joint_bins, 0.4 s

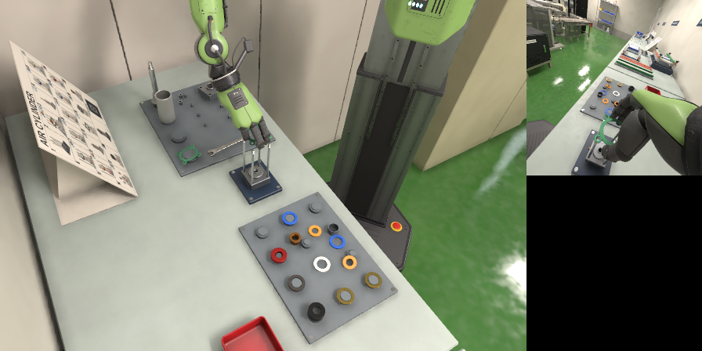R joints -50 122 111 19 89, 387 -283 176, -21 12 -97, 65 76 -5, 46, tips 15 16 124, 24 78 126, 6 76 125, -10 40 63. Torso joints 827. Base. Camera 1052 -16 881, -60 -22 -77, -38 93 3

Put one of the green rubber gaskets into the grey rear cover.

128 128 128 128 128 113 128 128 128 128 128 128 128 128 128 128 128 128 127 128 128 128
